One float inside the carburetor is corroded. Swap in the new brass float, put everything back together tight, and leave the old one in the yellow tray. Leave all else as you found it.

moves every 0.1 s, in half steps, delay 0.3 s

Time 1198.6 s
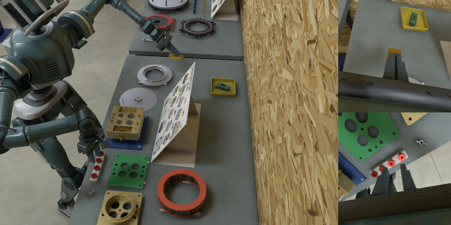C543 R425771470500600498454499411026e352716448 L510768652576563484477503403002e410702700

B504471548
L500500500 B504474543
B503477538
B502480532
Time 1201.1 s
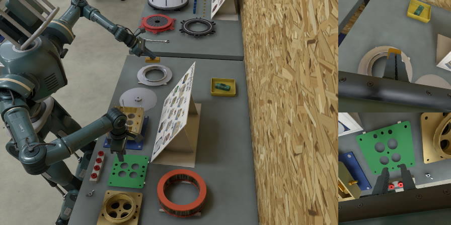C543 R450771472501600499483499401026e390718427 L482765638577563504503503400002e377714684

L484496395500504500500
L484494393500506500500
L486492395
L482494399498504500500
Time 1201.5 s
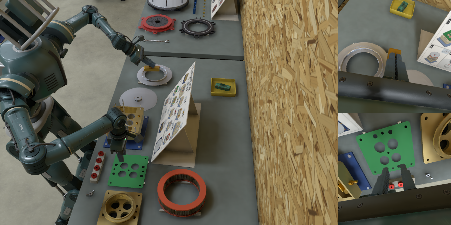C543 R450771472501600499483499401026e390718427 L481764616578563502501503400002e391723679

L479498404498504500500e571534437
L474500412500504500500
L467500421500504500500
L462502430
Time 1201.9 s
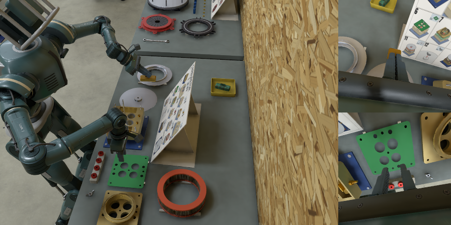C543 R450771472501600499483499401026e390718427 L477762592578563499497502400002e407733668

L460504434500502500500
L458504434e540522431
L460504436500502500500
L463504440
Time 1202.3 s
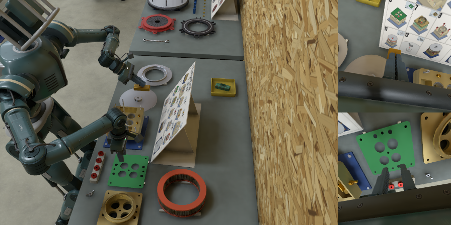C543 R450771472501600499483499401026e390718427 L470762574578563497495502400002e420740654

L465508446500502500500
L475510457500502500500
L482512468
L487514475
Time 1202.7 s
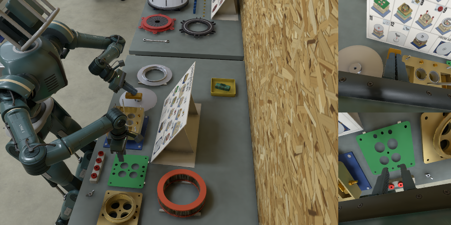C543 R450771472501600499483499401026e390718427 L461763560578563497494502400002e427745639

L490516481
L494514485e504502483
L494512487
L497508488
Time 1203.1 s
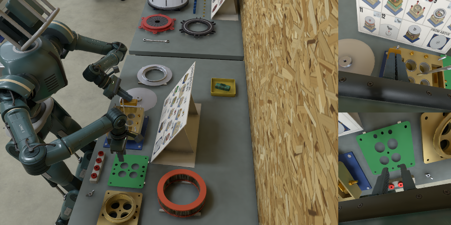C543 R450771472501600499483499401026e390718427 L456766552578563496493502400002e429749629

L497504494
L498502498
hold
hold
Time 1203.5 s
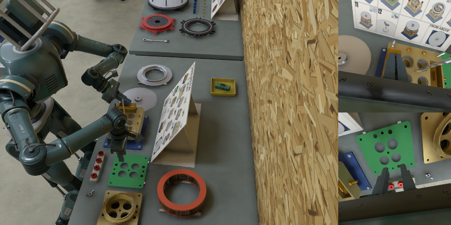C543 R450771472501600499483499401026e390718427 L455768549578563496493502400002e430750626

L500500498
L500502498
L500504500
L500506500
L500510498
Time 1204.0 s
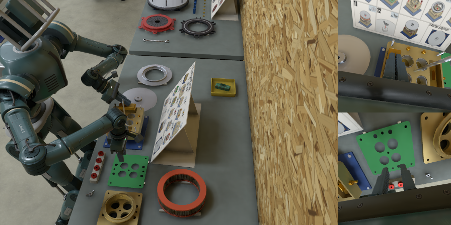C543 R450771472501600499483499401026e390718427 L455769549578563496493502400002e430750626

L500512498
L500512500
L502512500
L502512500
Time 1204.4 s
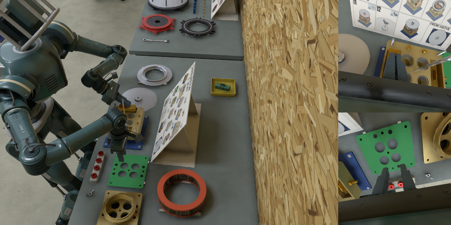C543 R450771472501600499483499401026e390718427 L455771548578563496493502400002e429751626

L500512500
L498514500
L498514500
L500514500
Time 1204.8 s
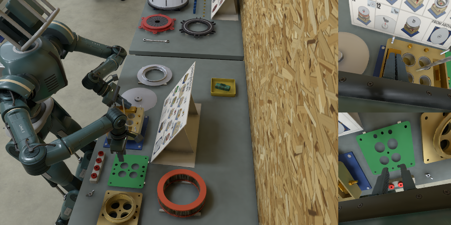C543 R450771472501600499483499401026e390718427 L455773548578563496493502400002e429752626

L500514500
L500512500
L500510500
L500510500
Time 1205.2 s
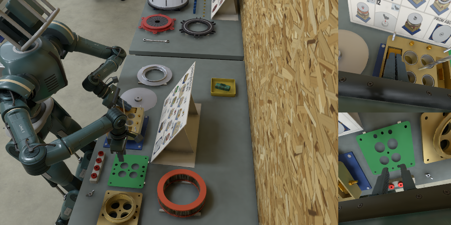C543 R450771472501600499483499401026e390718427 L455776548578563496493502400002e428753627

L500508500
L500506500
L500506500
hold
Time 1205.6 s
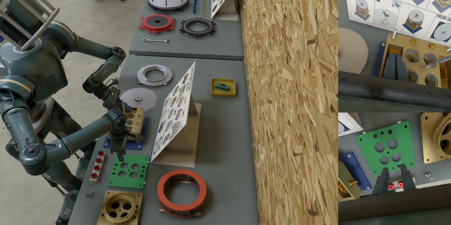C543 R450771472501600499483499401026e390718427 L455779548578563496493502400002e427754627

L500502500
L500502500
L500502500
hold
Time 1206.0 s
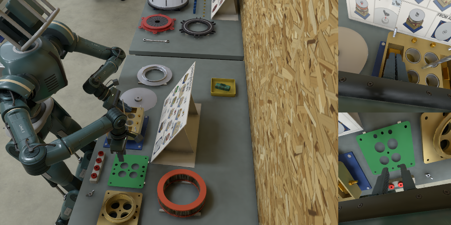C543 R450771472501600499483499401026e390718427 L455780548578563496493502400002e427755627

hold
L500500500500500500515
L500500500500500500508
hold
hold
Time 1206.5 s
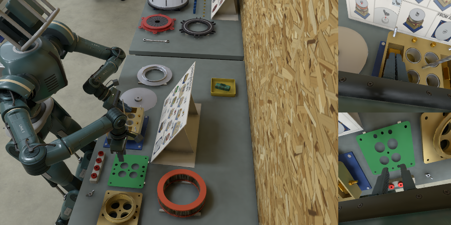C543 R450771472501600499483499401026e390718427 L455780548578563496493502400002e427755627

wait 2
L500498500
L500496500
L500492500
L500488500e506490497
L500486500
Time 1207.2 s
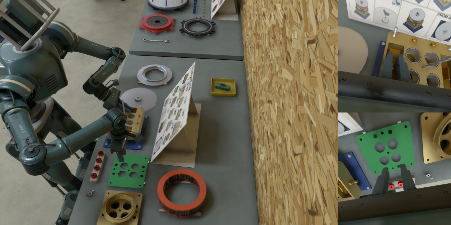C543 R450771472501600499483499401026e390718427 L455780548578563496493502400010e427755627

L500484500
L500482500
L500478502
L500472502
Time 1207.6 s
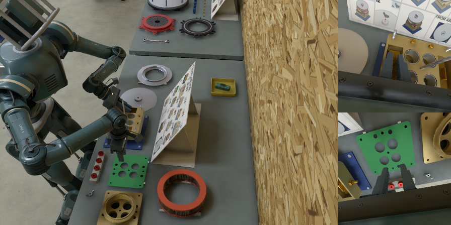C543 R450771472501600499483499401026e390718427 L455778548578563496493502400010e427753627

L500470504
L500470504
L503470506
L500478504
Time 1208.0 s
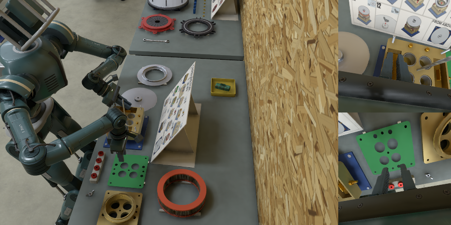C543 R450771472501600499483499401026e390718427 L455772549578563496493502400010e429752627

L500488502e506488499
L500494500
hold
hold
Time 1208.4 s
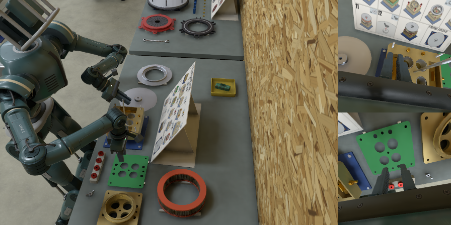C543 R450771472501600499483499401026e390718427 L455766550578563496493502400010e430750626

L503498508500500502500
L506494519501500506500
L512486537501500512500
L520480550502500518500
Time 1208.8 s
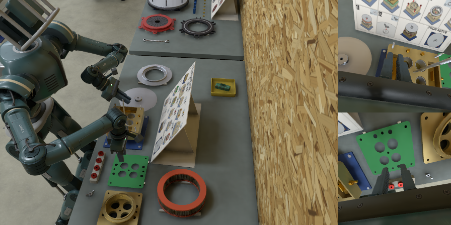C543 R450771472501600499483499401026e390718427 L455766550578563496493502400010e430748626

L526476563503500524500
L528474571503500526500
R502504502 L527474575501500524500e476464571
R504508502 L525480578501500524503
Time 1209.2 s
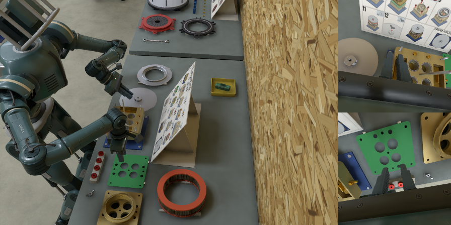C543 R450771472501600499483499401026e390718427 L458763557572569496493503400010e429746634

R508516503500500502500 L522490582501502524500
R515524506 L518498584501502522505
R519532508500498502500 L516506587498502518500
R519536508500498502500 L514508587496502519504
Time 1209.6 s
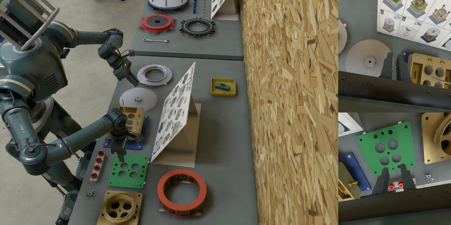C543 R450772472501600499483499401026e390719427 L464759574557582497492502400013e424739650

R519536508500500502500 L512510587496502519500
R521536508500498502500 L512510587498502518505
R519536506500498502500 L512510587498502518500
R517534506500500502500 L514510587496500519504
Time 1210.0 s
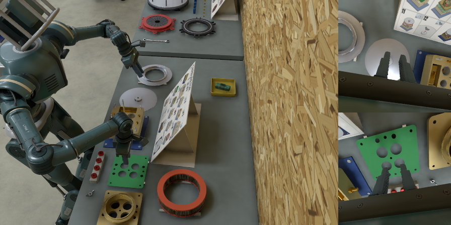C543 R454779474499600499484499401026e394721430 L467760593543590495490499401022e412734665

R510532503 L514512587496500519500
R506528501 L512512589498502518504
R502526500 L510510587498502518500
R500526500 L510508587496500519504
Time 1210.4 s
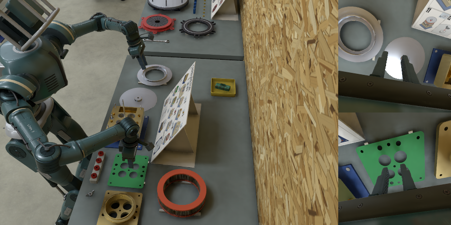C543 R458787475497600499485499401026e398725434 L470763612530595492489495401031e401729674

R500522500 L512508587496500519500
R500518500 L512508587498500518505e506492499
R500514500e502498502 L511508577498500516500
R500508500 L510506565498500514500
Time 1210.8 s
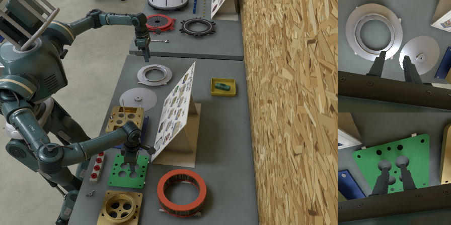C543 R459793475497600499485499401026e399727435 L472765632516598489489490401039e396727677

L507504545499500510500
R500502500 L503504528501500506500
L501502512
hold
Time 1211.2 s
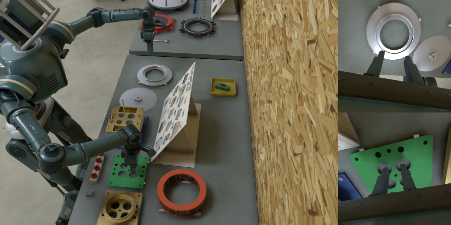C543 R459796475497600499485499401026e399727435 L474767649503599486490486401044e398725676

hold
R500502500
R500504500
R500506502
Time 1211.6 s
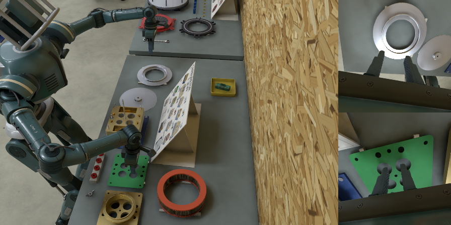C543 R459796475497600499485499401026e399727435 L474768652500599486490486401044e399725675

R500508502500498500500
R500510500
R500510500
R500508502
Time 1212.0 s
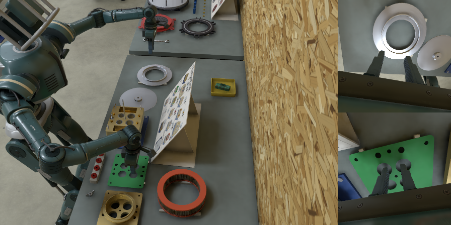C543 R459797475497600499485499401026e399728435 L474768652501599486490486401044e399725675

R500506502
R500504500
R500502500
R500502500
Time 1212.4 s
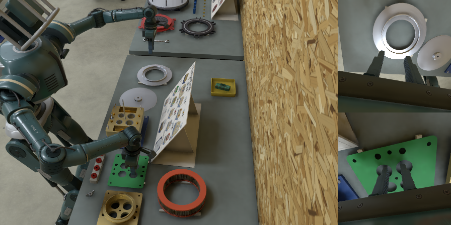C543 R459799476497600499486499401026e400729436 L474768652501599486490486401044e399725675

hold
hold
hold
R500500500500500500497
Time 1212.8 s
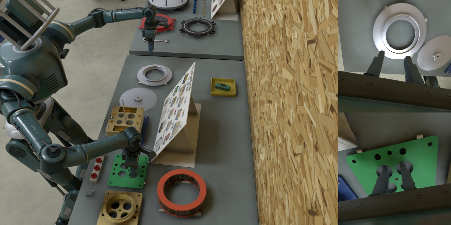C543 R459800476497600499486499401026e400729436 L474768652501599486490486401044e399725675

hold
hold
R500500500500500500497
hold
R500500500500500500497
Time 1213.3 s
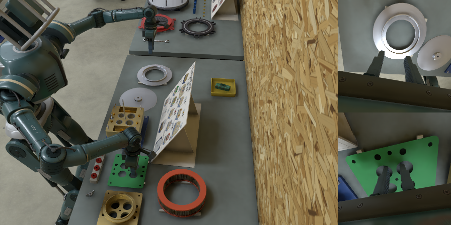C543 R459800476497600499486499401023e400729436 L474768652501599486490486401044e399725675

hold
R500498500500500500497
hold
R500500500500500500497
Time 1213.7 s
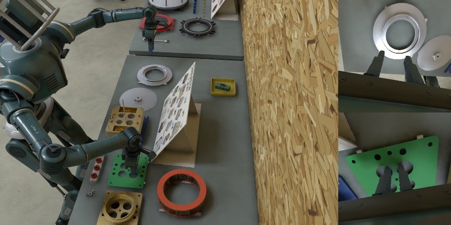C543 R459800476497600499486499401017e400729436 L474768652501599486490486401044e399725675

hold
R500500500500500500497
R500500500500500500497
R500500500500500500497
hold
R500500500500500500497
hold
R500498500
R500494500
R500486500
R500480500
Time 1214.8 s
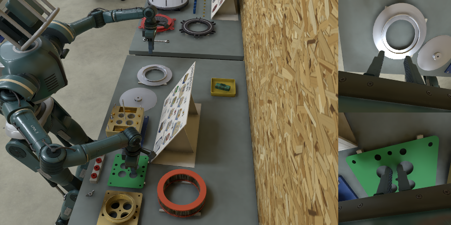C543 R459800476497600499486499401013e400729436 L474768652501599486490486401044e399725675

R500472502
R498464502
R496454504
R497446508
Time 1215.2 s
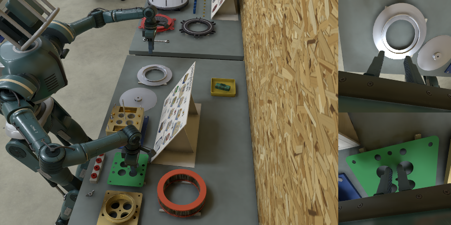C543 R459796476497600499486499401013e399728435 L474768652501599486490486401044e399725675

R495442513
R495436513
R494434515
R492436521
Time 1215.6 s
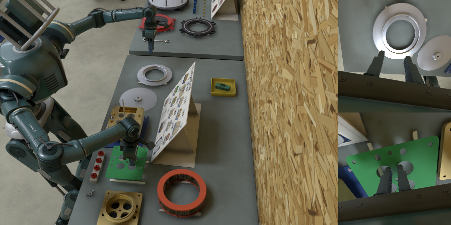C543 R458786477497600499486499401013e399724435 L474768652501599486490486401044e399725675

R490436531
R491438543
R488440552
R487440560
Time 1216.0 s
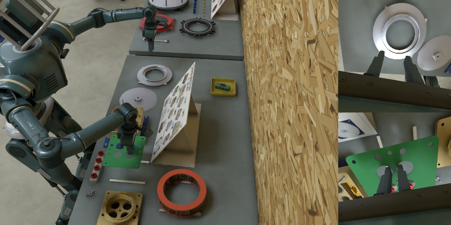C543 R456771481497600499486499401013e400719435 L474768652501599486490486401044e399725675

R485440562
R483442564
R485446562e528466533
R489452562e524454535 Le502504500
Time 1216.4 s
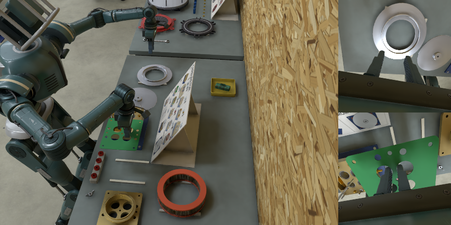C543 R454758493497600499486499401013e405714439 L474768652501599486490486401044e399725675

R491464561e522456536
R495476561
R497488561 L500498500
R499500561500500502497
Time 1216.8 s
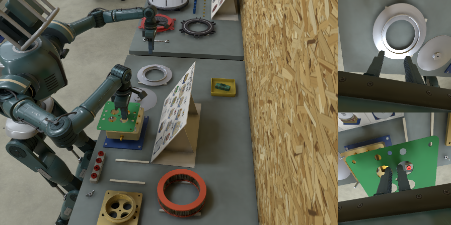C543 R451747507497600499486498401013e411706446 L474768652501599486490486401044e399725675

R503502560
R503504558
R500504554
R500506548
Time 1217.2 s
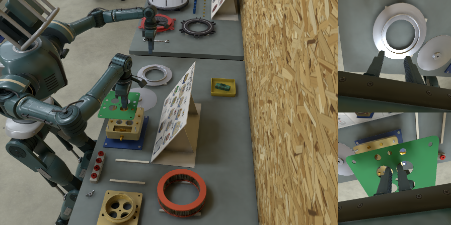C543 R450744521496600499486498401013e417702455 L474768652501599486490486401044e399725675

R502508538
R501510526
R500508514
R500506504
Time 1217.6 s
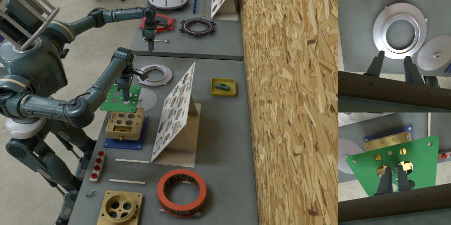C543 R450745532496600499486498401013e421702465 L474768652501599486490486401044e399725675

hold
hold
R500500500
hold
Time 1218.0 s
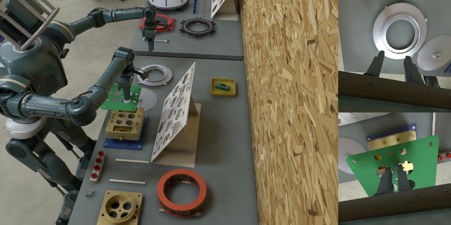C543 R451747535496600499486498401013e422703468 L474768652501599486490486401044e399725675

hold
R500502500
hold
R500504498
R500506498
R500508500
R500508500
R500506500
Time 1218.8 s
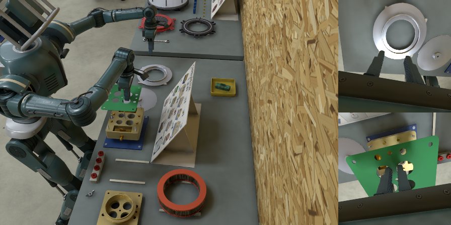C543 R451748535496600499486498401013e422703467 L474768652501599486490486401044e399725675

hold
R500500500
hold
hold
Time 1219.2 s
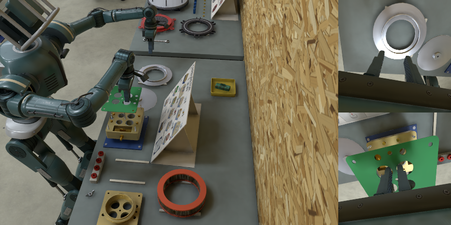C543 R451749535496600499486498401013e422704467 L474768652501599486490486401044e399725675

R500500502
R500500504
hold
R500500502
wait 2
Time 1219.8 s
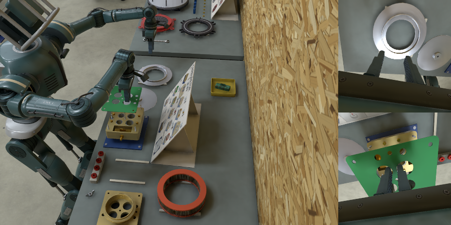C543 R451749535496600499486498401013e423704468 L474768652501599486490486401044e399725675

hold
R498502500
hold
R500504500
R502506500
R500506500
R500506500
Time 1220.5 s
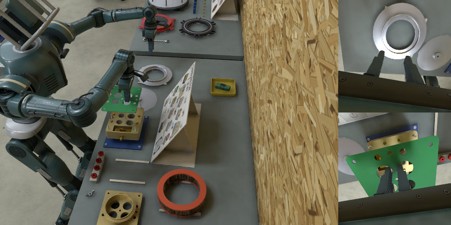C543 R451750535496600499486498401013e423704468 L474768652501599486490486401044e399725675

R500508500
R500510500
R500512500
R500514500
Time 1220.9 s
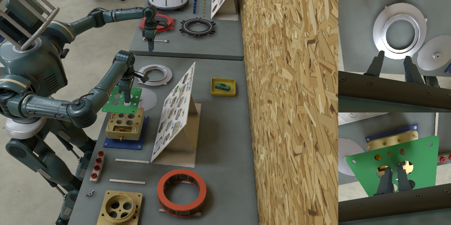C543 R451751535496600499486498401013e423705468 L474768652501599486490486401044e399725675

R500514500
R500514500
R500512500
R500506500
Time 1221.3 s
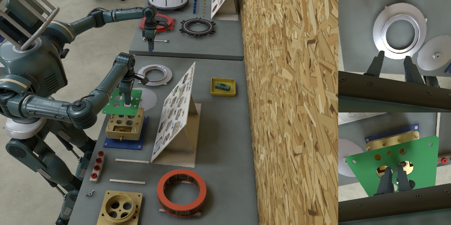C543 R451754535496600499486498401013e423706468 L474768652501599486490486401044e399725675

R500504500
hold
hold
hold
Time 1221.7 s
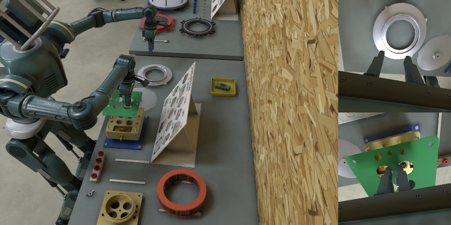C543 R451756535496600499486498401013e423708467 L474768652501599486490486401044e399725675

R500500500
R500504500
R500510500
R500514500
R500516500
R500518500
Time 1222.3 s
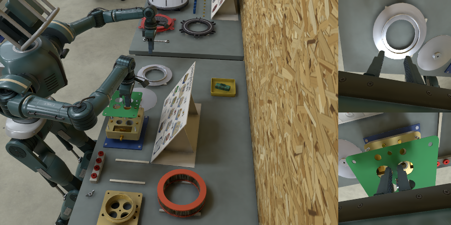C543 R451757535496600499486498401013e423708467 L474768652501599486490486401044e399725675

R500520500
R500520500
R500518500e500502496
R500518500 Le502506498
